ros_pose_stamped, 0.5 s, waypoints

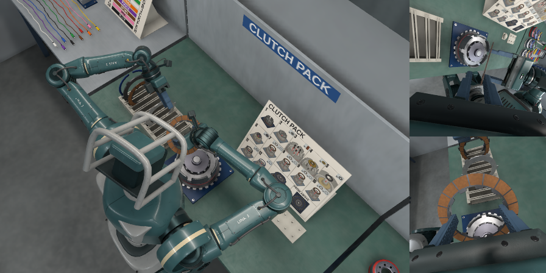R 293 170 1091, -5 64 -77, 100 7 -1, 85. L 292 282 1166, 4 -62 -79, 5 -79 62, 24. Base. Camera -36 -442 2328, 27 40 -88, 82 -58 -1
right_pose: {position: {x: 0.2926, y: 0.1696, z: 1.0908}, orientation: {x: -0.640, y: -0.688, z: -0.230, w: 0.254}}
right_gripper: {position: 0.0853}
left_pose: {position: {x: 0.2917, y: 0.2817, z: 1.1659}, orientation: {x: 0.945, y: 0.032, z: 0.008, w: 0.326}}
left_gripper: {position: 0.0240}
base: {forward: 0.0000, left: 0.0000, turn_left: 0.000}

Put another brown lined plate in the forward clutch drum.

right_pose: {position: {x: 0.2970, y: 0.1397, z: 1.0464}, orientation: {x: -0.670, y: -0.721, z: -0.119, w: 0.130}}
right_gripper: {position: 0.0882}
left_pose: {position: {x: 0.2983, y: 0.3455, z: 1.1305}, orientation: {x: 0.988, y: 0.034, z: 0.001, w: 0.153}}
base: {forward: 0.0000, left: 0.0001, turn_left: 0.000}
